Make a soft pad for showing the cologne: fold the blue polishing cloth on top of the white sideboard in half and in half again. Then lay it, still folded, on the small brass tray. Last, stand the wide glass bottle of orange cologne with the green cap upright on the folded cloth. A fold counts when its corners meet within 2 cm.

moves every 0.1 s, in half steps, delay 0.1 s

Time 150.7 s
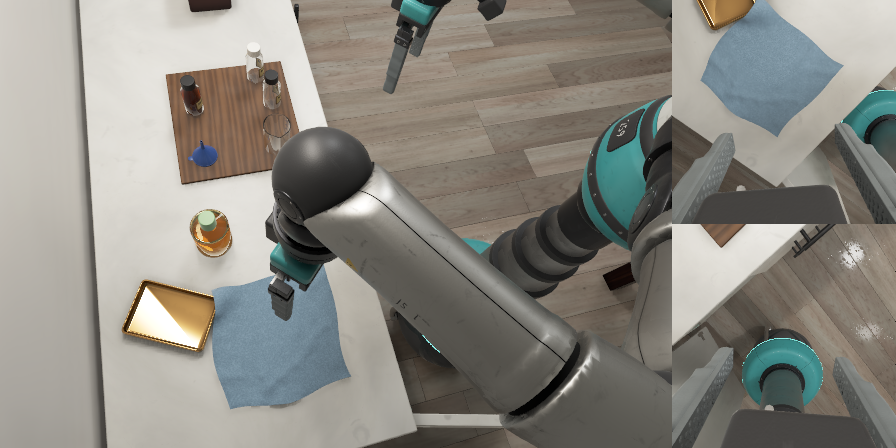C566 R544639376500600500552500586080e594599417 L507630288500600500552500586080e560573245

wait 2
L500504496500496500500
L500508487500492500500
L497514477500488500500e508510488
L495518472502482501500
L497524468502478501500e513518482
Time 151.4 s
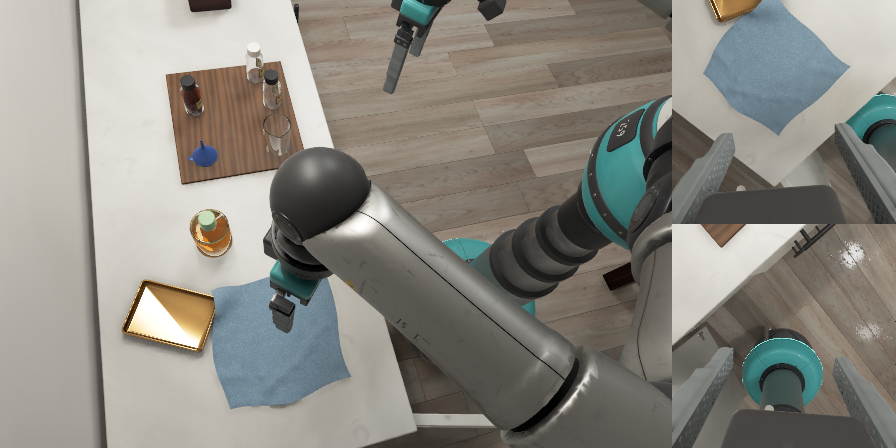C566 R544639376500600500552500586080e594599417 L507633284500600500545500589080e560574244

L500534462500474500500
L500540462500470500500e514526480
L502548466503470499500
L505554469503470499500
L506562477502470496500
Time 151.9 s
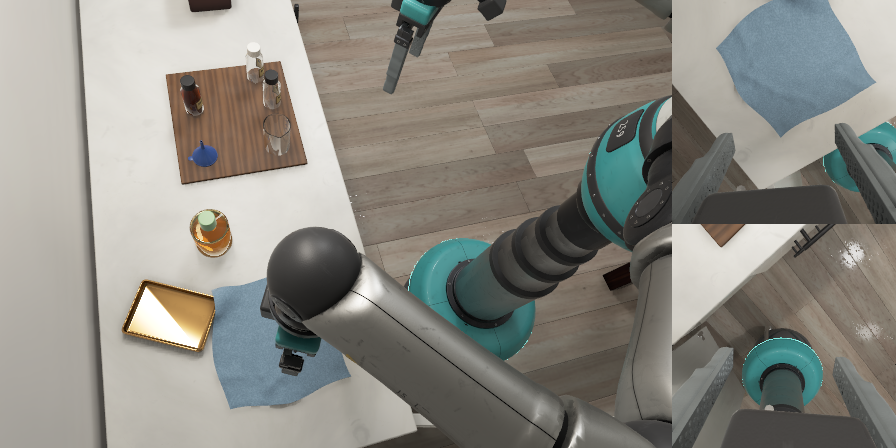C566 R544639376500600500552500586080e594600417 L507643274500600503520498598080e564582238

L506566487502470496500e503540488
L506570496502472496500e500550491
L507570508502474496500e493552497
L507570519500478496500
L506566531500482496500
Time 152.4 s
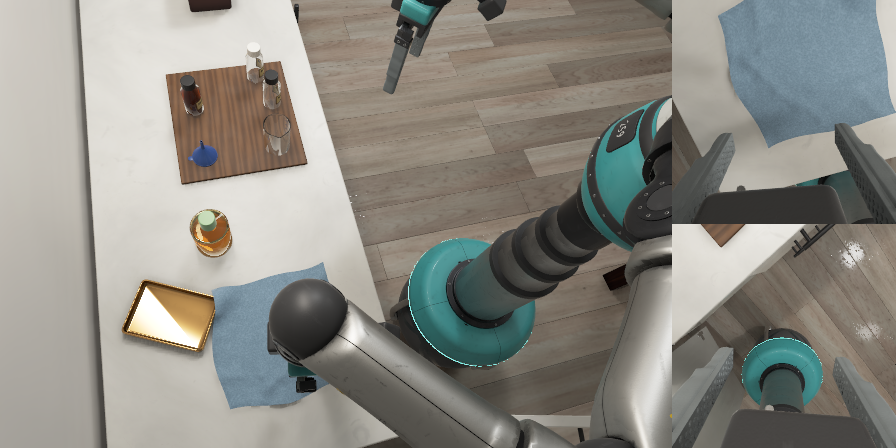C566 R544639376500600500552500586080e594600417 L508662273503600505494495600080e564594235

L508566536500484496500
L503556541500486500500e483540514
L502548543497490501500e479528517
L499540546497492501500e475518521
L497534545497494501500
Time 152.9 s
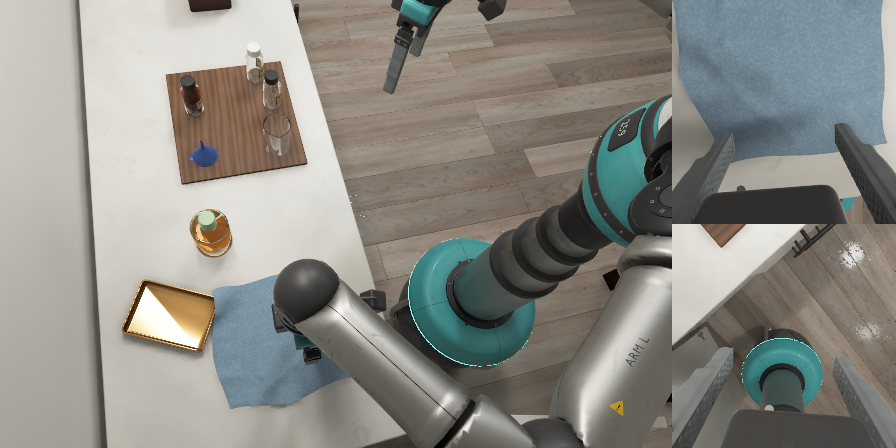C566 R544639376500600500552500586080e594599417 L510678284504600504481497598080e559606239

L497528540497496503500e479514521
L499524535497498503500
L497516530498498505500e484506517
L498514523
L496506518498500504500
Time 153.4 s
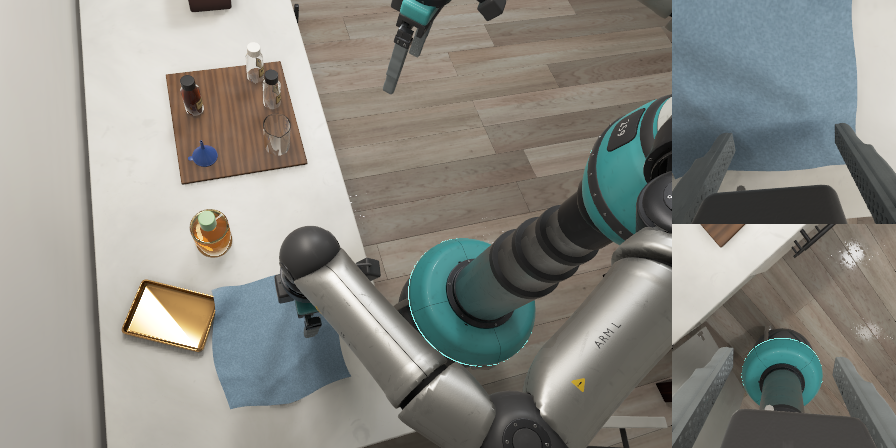C566 R544639376500600500552500586080e594599417 L509684294501600501478499597080e554610245

L499506513497500501500
Le496496505
hold
hold
hold
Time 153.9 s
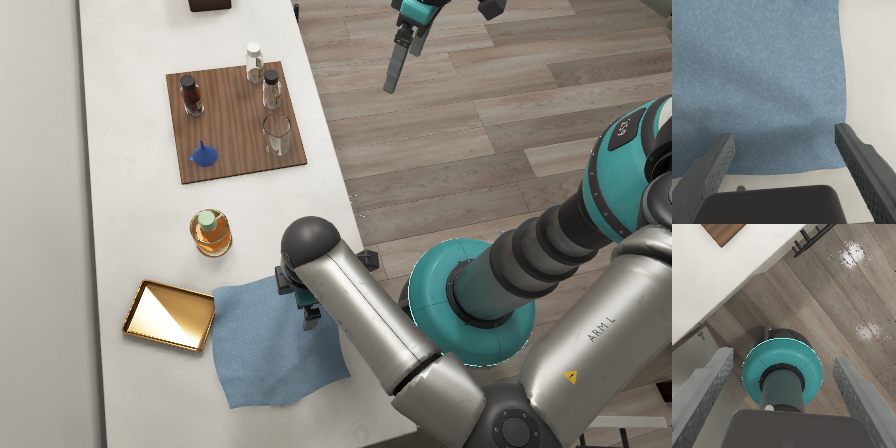C566 R544639376500600500552500586080e594599417 L509685296500600500478500597080e552610247

hold
L500510500500500500490
L501522498500500500480
L501528498
L502526501
hold
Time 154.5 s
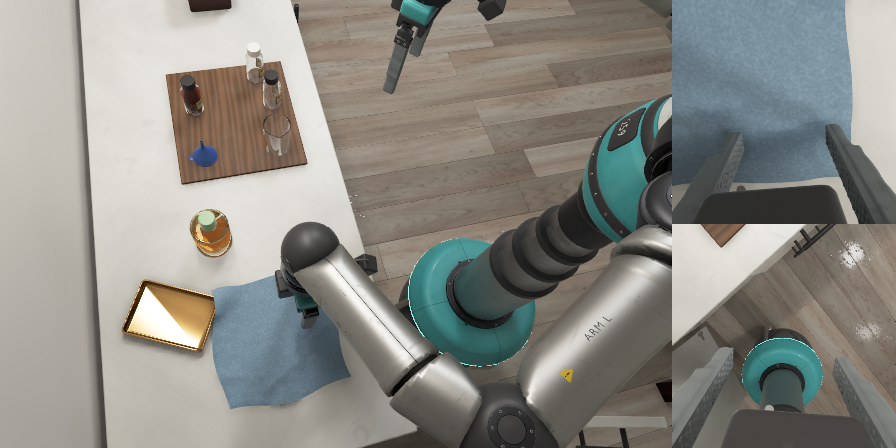C566 R544639376500600500552500586080e594599417 L509689296500600500477500597061e552611247

L500504500
hold
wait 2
L500502500
L499506502
L499508502
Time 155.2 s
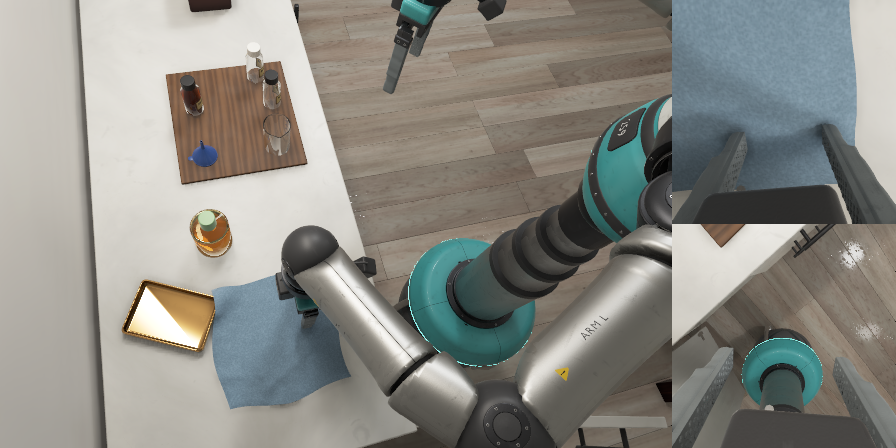C566 R544639376500600500552500586080e594599417 L509691296500600500478500597060e552612248

L500508500
L500508500
L500508500
L500500500
hold
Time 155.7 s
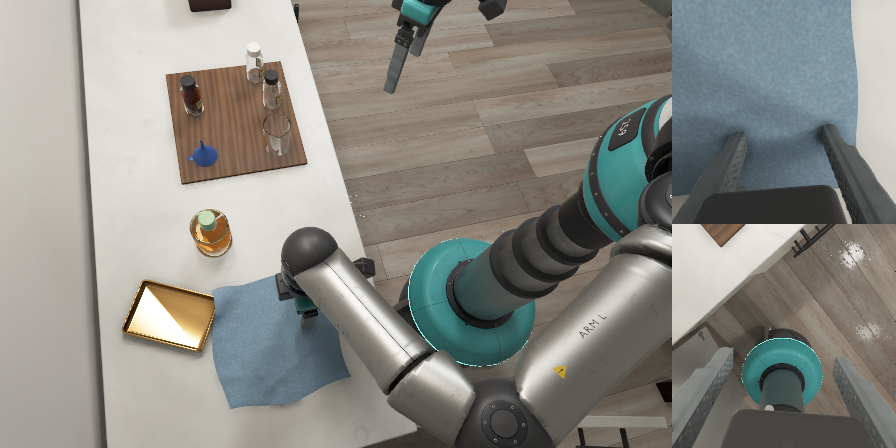C566 R544639376500600500552500586080e594599417 L509693296500600500478500597060e551613248

hold
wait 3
L502500501
L507502503
L515502507500498500500
L518504508
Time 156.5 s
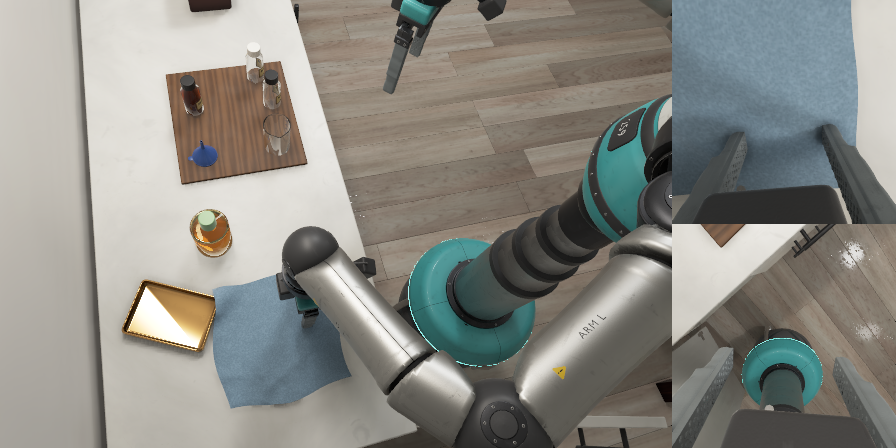C566 R544639376500600500552500586080e594599417 L509693297500600500478500597060e552613248

L521504512
L522504514500500500500
L523504517
L522504519
L522504523
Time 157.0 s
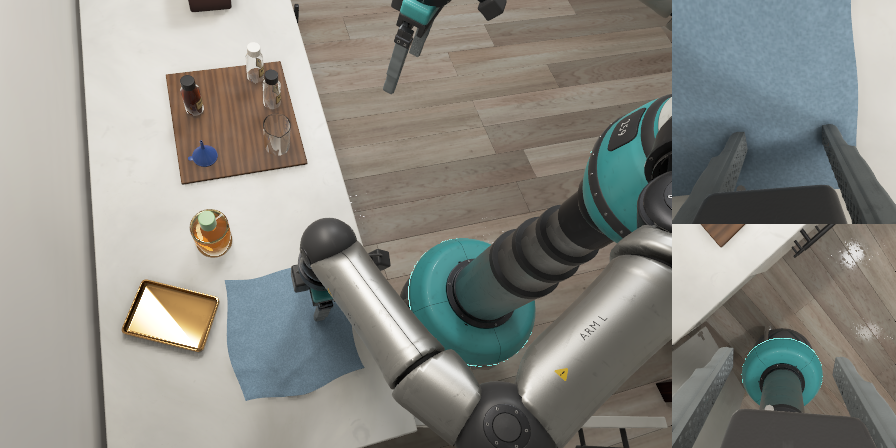C566 R544639376500600500552500586080e594599417 L514693300499600500477500597060e552613247

L520504529
L517504530
L514504533
L513504534
L511502534
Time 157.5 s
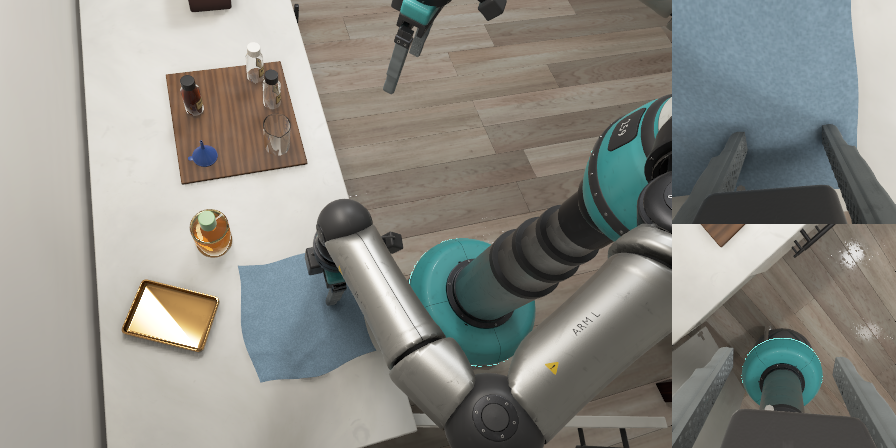C566 R544639376500600500552500586080e594599417 L519693307500600500477500597060e550615250

L508502535
L505502533
L503502532
L499502530
L496502529
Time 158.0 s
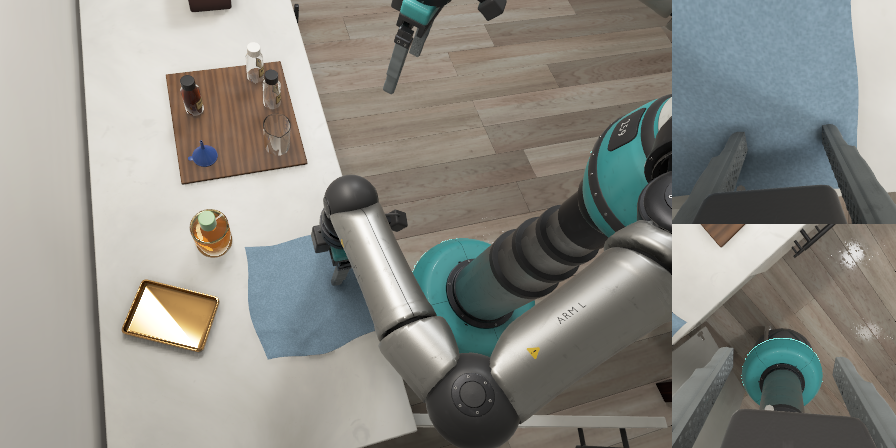C566 R544639376500600500552500586080e594599417 L521693316500600500477500597060e547618255

L495504526
L493502525
L494502522
L494504517
L496504509
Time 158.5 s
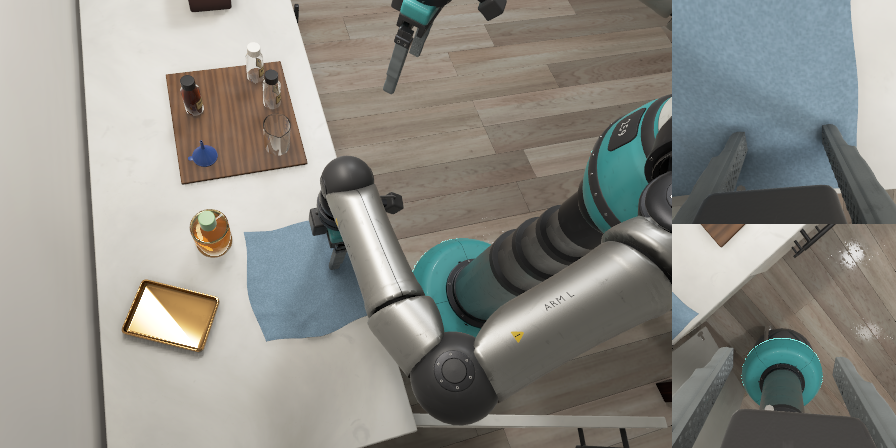C566 R544639376500600500552500586080e594599417 L520693322500600500477500597060e545620261

hold
hold
R498502499 L499502502
R498508490501494503500e502494501 L499500502
R496514480502490505497e502486501 L500496500
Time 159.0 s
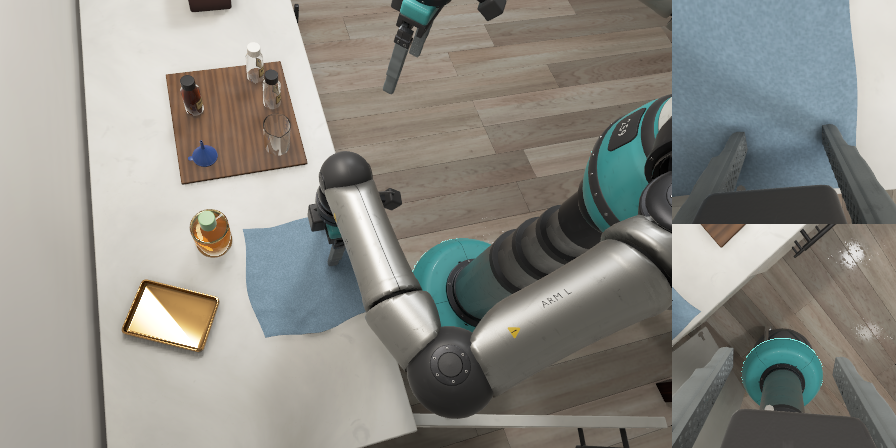C566 R544639376500600500551500586080e594599417 L520693323500600500477500597060e544621262

R495518473501486507500e502484501 L500492500
R492524470500484509500e499488497 L500490500
R490530465499482511500 L500490500
R490532460499482511496 L499492497
R490534456501480512500 L498490499
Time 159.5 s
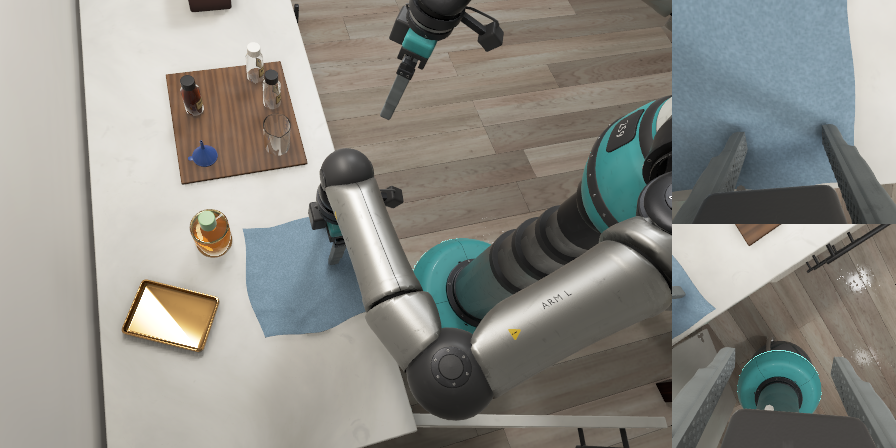C566 R542646368491600500538503592073e593597416 L520690323500600500477500597060e544621261

R491538452501480512500 L498490499499500502500
R492542450502480510500 L498488499
R490544449502478510494 L496488498501500503503
R488542448501480512500 L493490497
R487538448501482512496 L488494492499500502493
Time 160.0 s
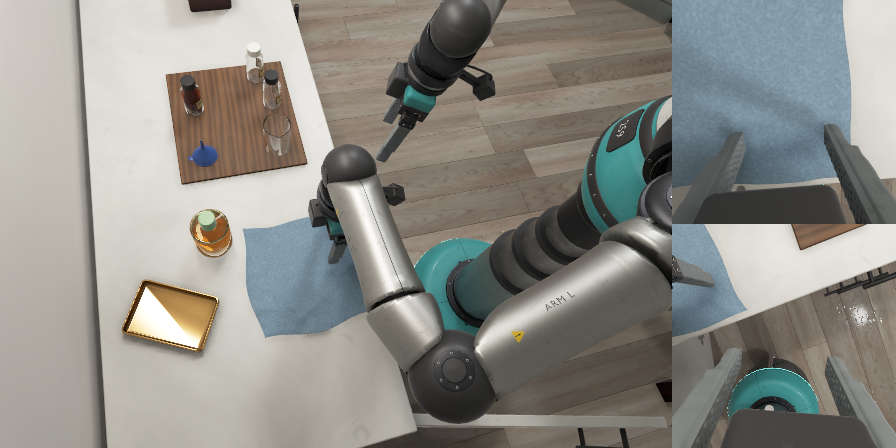C566 R539657354482598500519504598067e589602410 L519688323498600500477499597063e544620261

R487538446499482511500 L477494487499498502500
R488540444500482509495 L467494481498498504493
R489538447500482509500 L458494476498500504500
R490540449500484509497 L453498474498500505497
R491540452502484510500 L451500473499498506500
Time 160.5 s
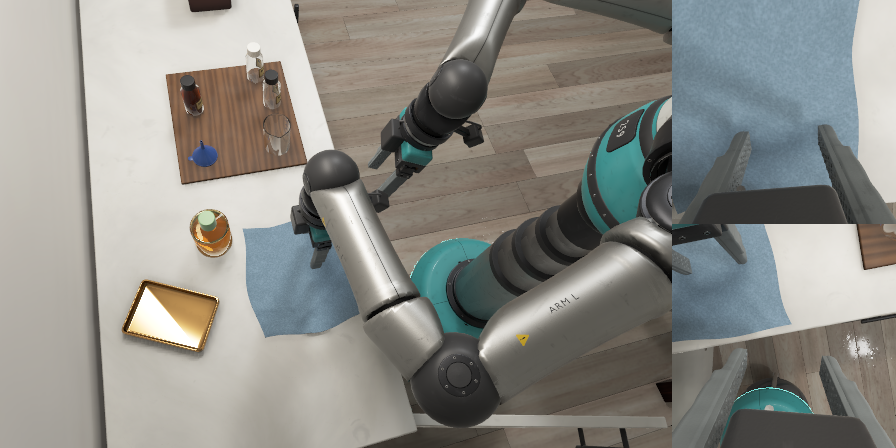C566 R536668340473596497502504600055e585608401 L511686318495600499476500597050e544618260

R494540451502484510496 L451498473499498506500
R493538453500486509500 L453498472499500506500
R491538458500486509500 L457498474498500505500
R490536460500486509500 L464500477498498504500e497490501
R490536460501486507500 L471502482500498504503
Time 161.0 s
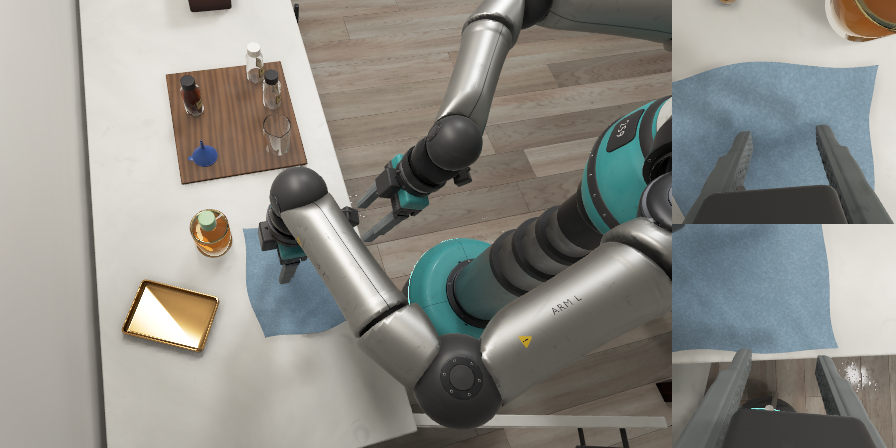C566 R533679327466594494487502599051e583614392 L498686311491600498475500597050e544617259

R487532466501486507500 L474508484498500504500
R488530468499486506497 L476514485498500504495
R490524473499490506500 L482514487498498504500
R494520480500492504500 L485510489498500504500
R497512488500494504500
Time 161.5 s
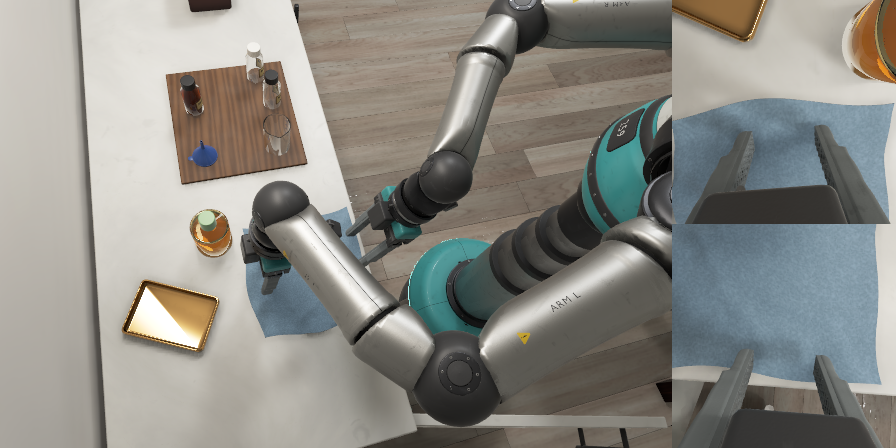C566 R530687318461592490476500597048e582618384 L492688307487599497474500597048e544617260

L498502499
R500500500500500500500
hold
hold
hold
R498504499 L501504498502498501500
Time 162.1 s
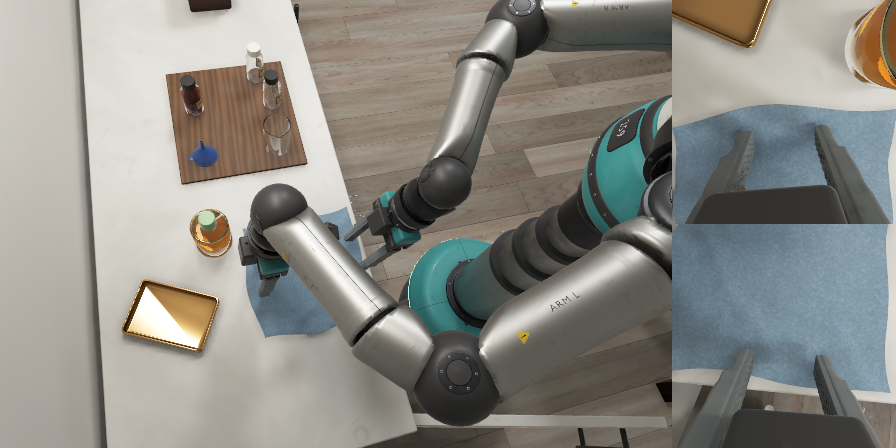C566 R530688317461591489474500597048e582619383 L491689306487599497474500597048e544617260

R498510499 L503510497
R499512497 L503512499
R500512496 L502512501
hold
L500502500
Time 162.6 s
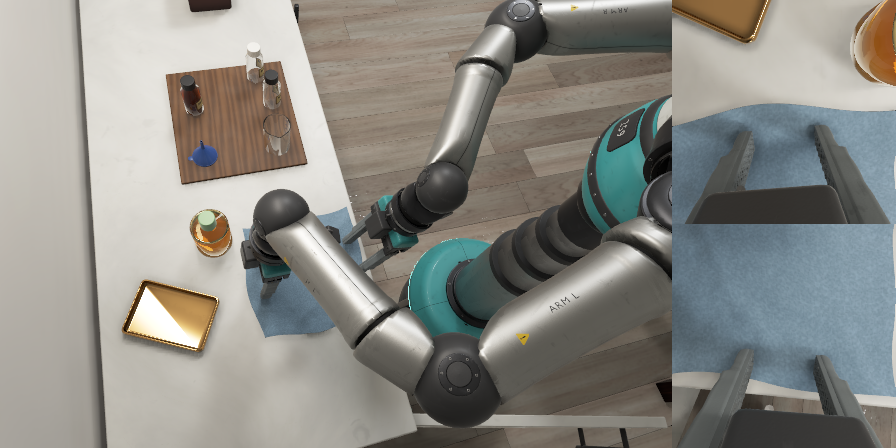C566 R530690317461591490474500597048e582620382 L492691306487599497474499596048e544618260

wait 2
R497502501 L500502500
L498504499
R498504499 L498506499
R499506497 L500508500
R498506499 L500508500
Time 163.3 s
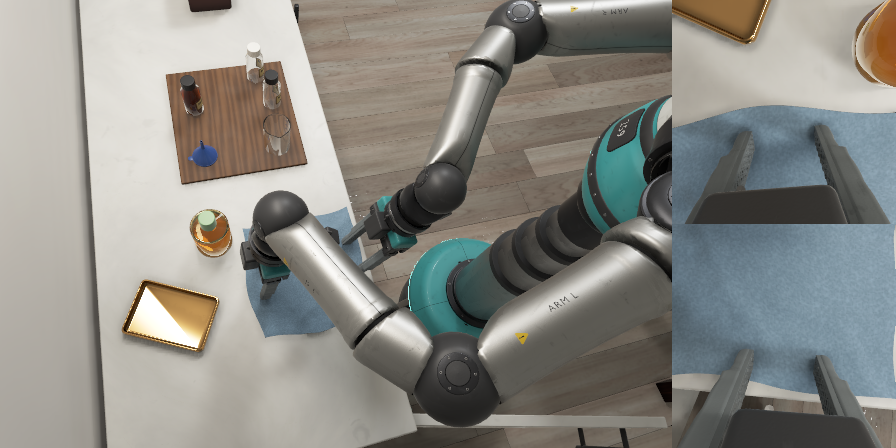C566 R529691317461591489474500597048e583621382 L491692306487599497474499596048e544618260

R498504499 L500508500
R496506500
R496506500
R497508501500500500500
hold
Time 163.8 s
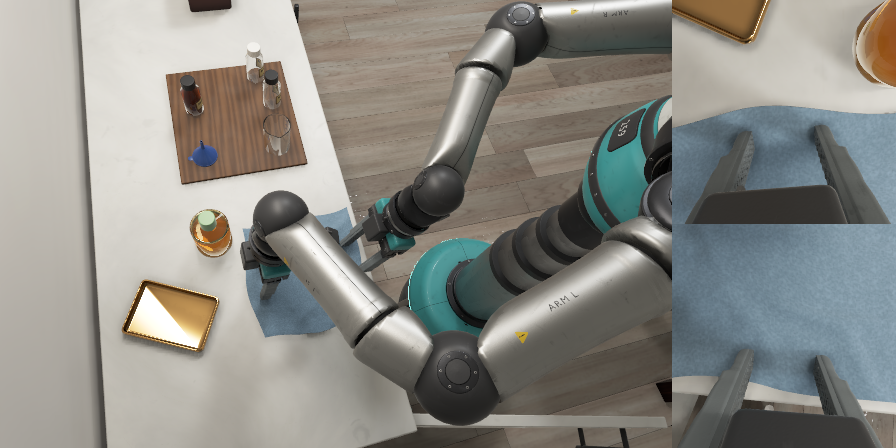C566 R529692316460591489474500597048e583621381 L491692306486599497474499596048e544618260

hold
R499508502501500498493 L500508500500500500493
hold
R499506502
R499506502500500500503 L500508500500500500503
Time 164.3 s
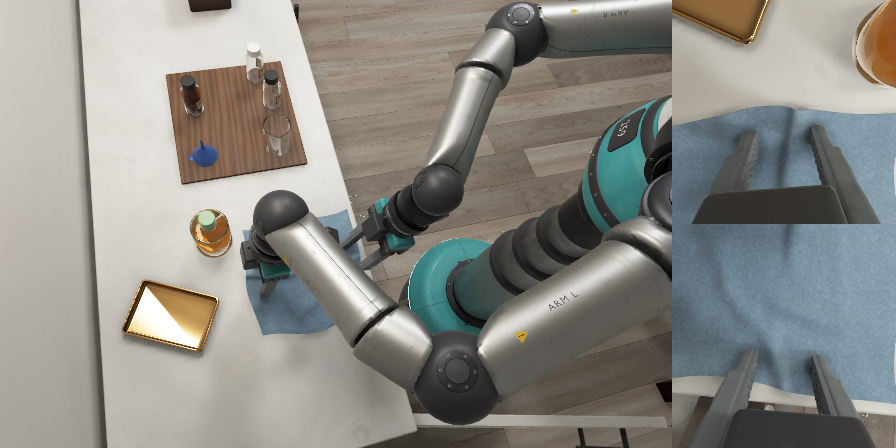C566 R529692316460591488474501596041e583621381 L491692306486599497474500596041e544619260

R499508502500500500497 L500508500500500500497
hold
L501506498
hold
R501508503501500498496 L501508498501500498496
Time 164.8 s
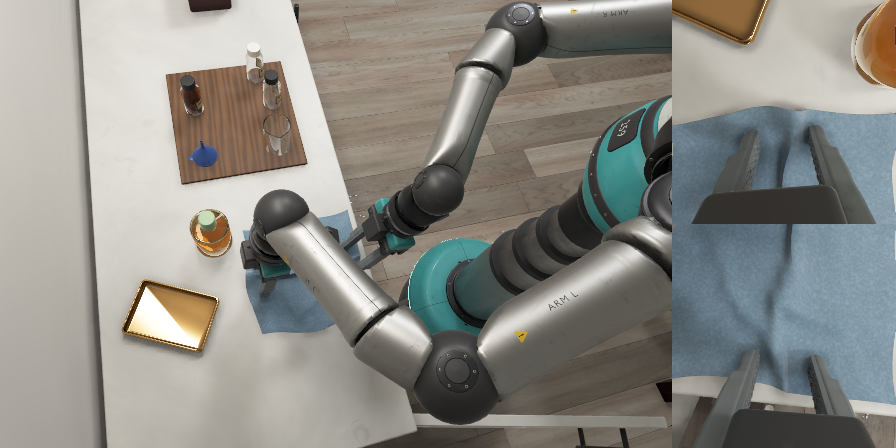C566 R529692316460591488473501596038e583621381 L491692306486599496474500596038e544619260

hold
hold
L500508500500500500500
R501508503501502498496 L500508500500500500496
hold
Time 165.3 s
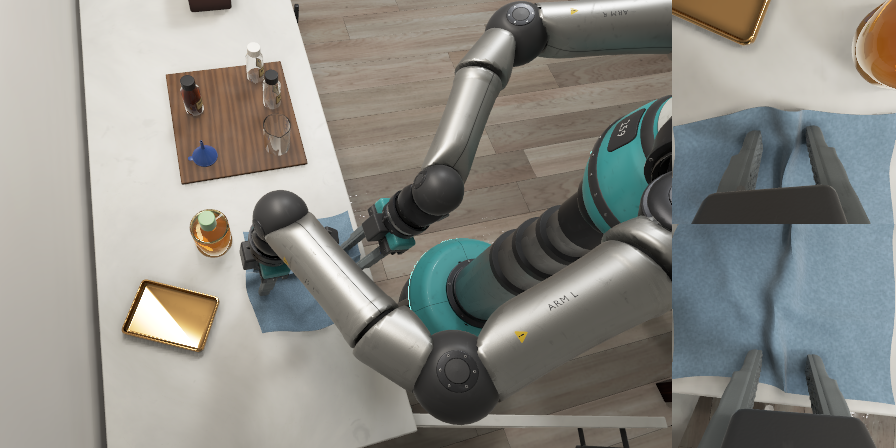C566 R529692316460591488473501596031e583621381 L491692306486599497474500596031e544619260

R499508502
hold
R499508502503500499495 L502508501500500500495
hold
R500508504500500500500
L501508498
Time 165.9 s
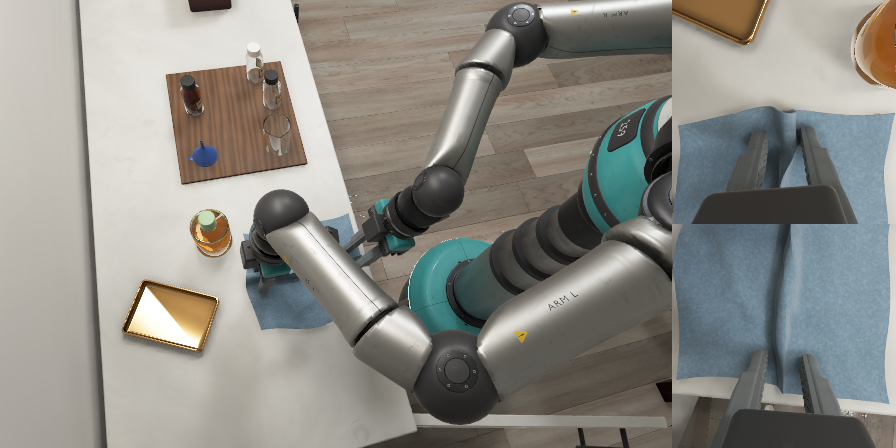C566 R529692316460591489474500597026e583621381 L491692306486599496474500596026e544619260

R500508504501500498497 L501508498501500498497
hold
R499508502501500498495 L503508499500500500495
hold
hold
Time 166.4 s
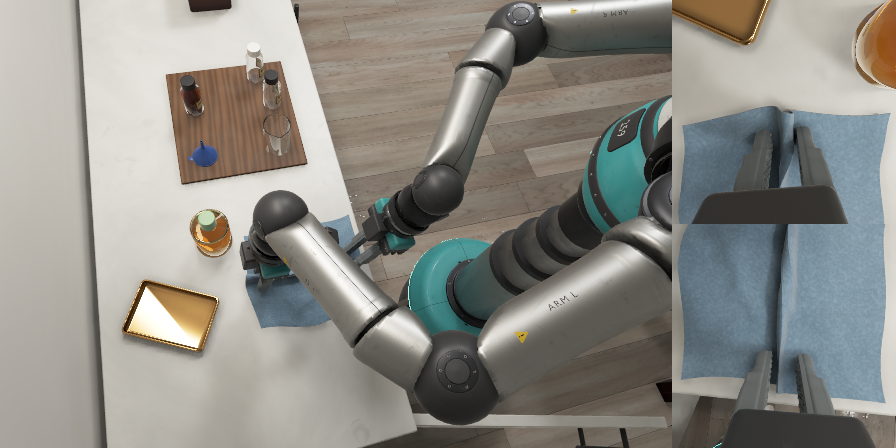C566 R529692316460591488473501596018e583621381 L491692306486599497474499596018e544619260

L500508500501500498500
R499508502503502499496 L500508500501500498496
hold
R500508504500500500500
hold
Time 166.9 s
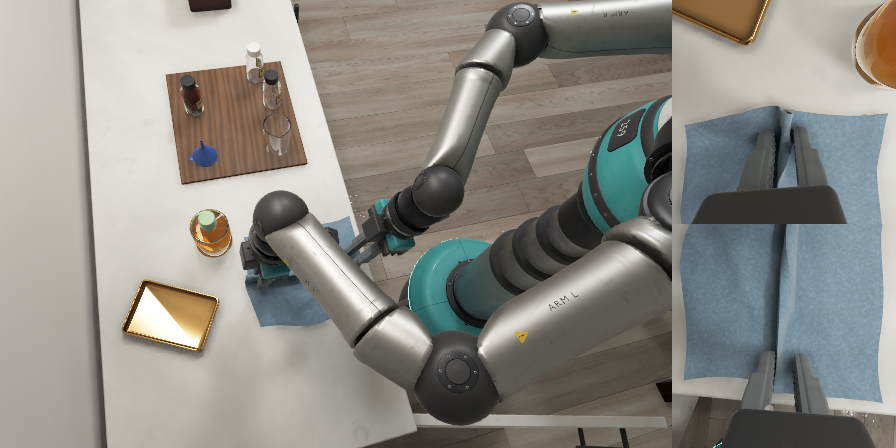C566 R529692316460591489474500597014e583621381 L491692306486599497474499596014e544619260

R498508504501500498496 L502508501500500500496
hold
hold
hold
R501506503502500501497 L501508498501500498497
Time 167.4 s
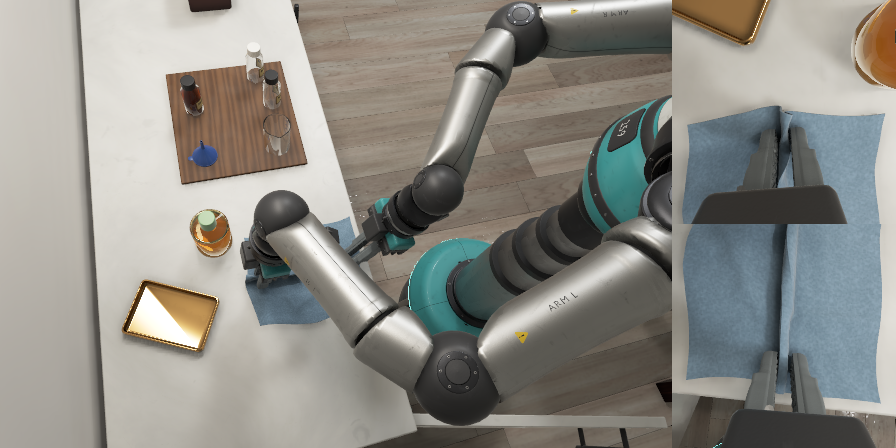C566 R529692316460591488473501596010e583621381 L491692306486599497473499596010e544619260

hold
R498508504501502498497 L501508498500500500497
hold
R501508503501500498500
hold
hold
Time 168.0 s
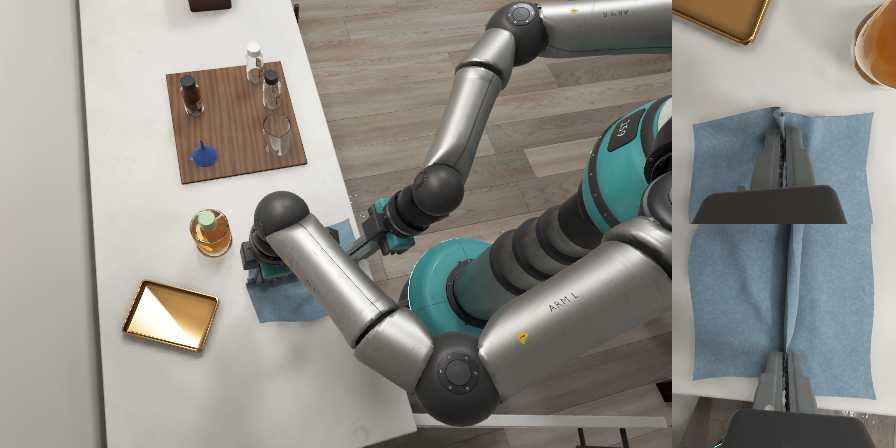C566 R529692316460591488474501596002e583621381 L491692306485599497474499596002e544618260

hold
hold
R499508502
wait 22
R501508503
hold
hold
hold
hold
hold
hold
R499510502
hold
R501508503
hold
hold
hold
hold
hold
hold
hold
hold
hold
R499510502
hold
R501508503
hold
hold
hold
hold
R501502503 L502500501
R500496504 L503494499
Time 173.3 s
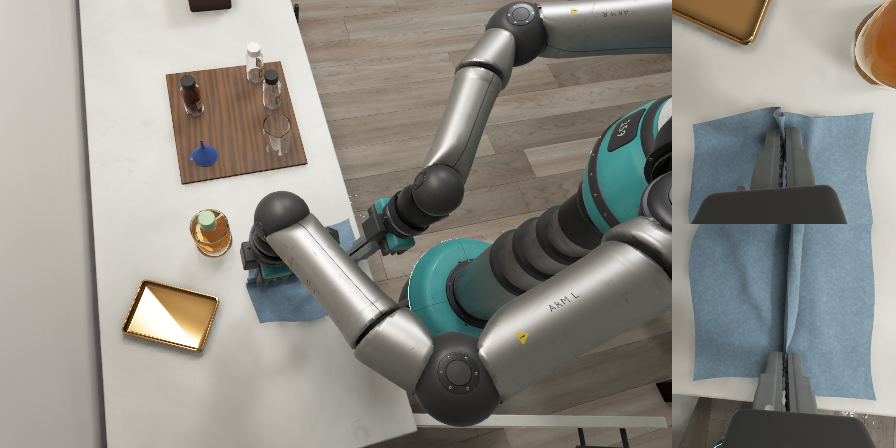C566 R529692316460591488474501596002e583621381 L491692306486599497474499596002e544618260

R498488504 L500488500
R499480502 L500482500
R502476501 L500476500
R503474499 L498472499
R499474497498500499500 L499472497496500498500
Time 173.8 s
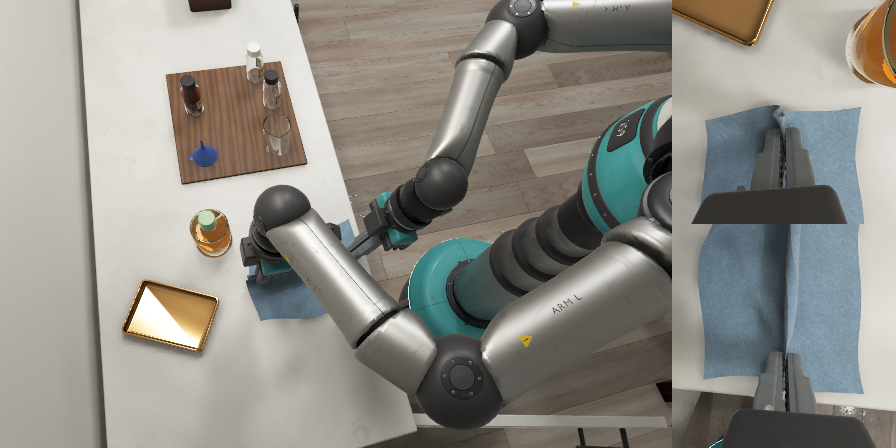C566 R529687317461591489474500596002e582619382 L491688306486599497474499596002e545617259

R499474497496500498500 L502470496495500498500
R500472496494500499500 L503470497495500498500
R501468494492500498500 L503468493492500498500
R502470492490500498500 L502470492490500498500
R502472492490500498500 L501472494490500498500
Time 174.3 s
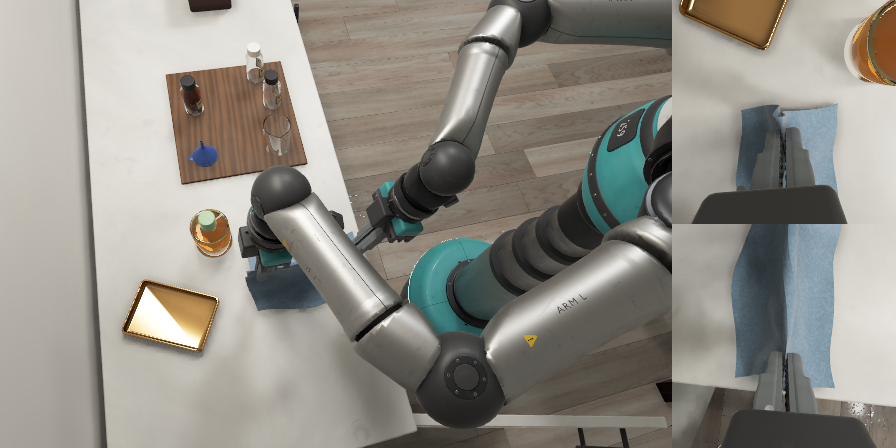C566 R529679315462591484474506596002e582615384 L492679305487599492474505596002e544615259

R501472489488500497500 L502474492488500497500
R501474487489500495500 L502474490488500497500
R503478488490500498500 L503478488489500495500
R504482491490500498500 L502482490489500495500
R504482491490500498500 L502484490490500498500
